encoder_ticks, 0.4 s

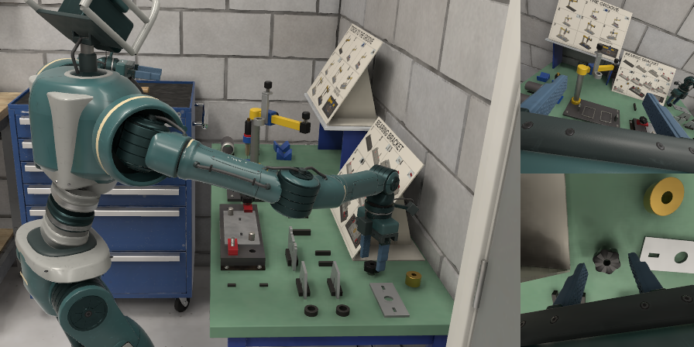R joints 70 44 -76 57 -102 82 23, 566 -392 40, -1 0 -100, -21 -98 1, 60. L joints -2 37 56 126 -85 77 -19, 386 400 357, 87 -48 -12, -47 -88 8, 110. Torso joints 416. Base. Camera -418 -1258 750, 55 75 -36, 82 -58 4
2841,2550,1186,2691,886,2986,2315,60,2030,2468,2680,3483,1086,2923,1833,110,416,0,0,2048

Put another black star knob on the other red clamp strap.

2822,2538,1184,2667,884,2961,2309,60,2030,2467,2680,3483,1086,2923,1833,110,416,0,0,2048
